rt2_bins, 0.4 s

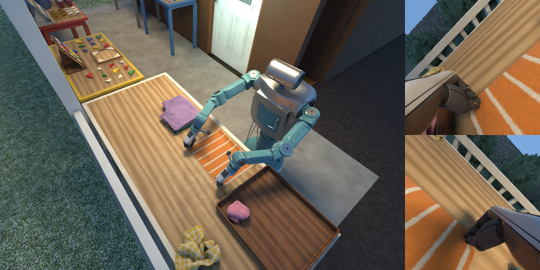R 752 -153 815, -7 1 -100, 100 -2 -7, 0, tips 13 42 123, 21 47 124, 5 47 123. L 761 172 815, -7 0 -100, -100 2 7, 0, tips 13 -43 124, 21 -47 125, 5 -47 124. Base. Camera 1242 539 1970, -41 -48 -77, -79 61 4

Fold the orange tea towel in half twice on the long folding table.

0 125 128 142 127 125 128 255 128 128 128 128 128 128 128 128 128 126 128 143 128 125 129 255 128 128 128 128 128 128 128 128 128 128 128 128
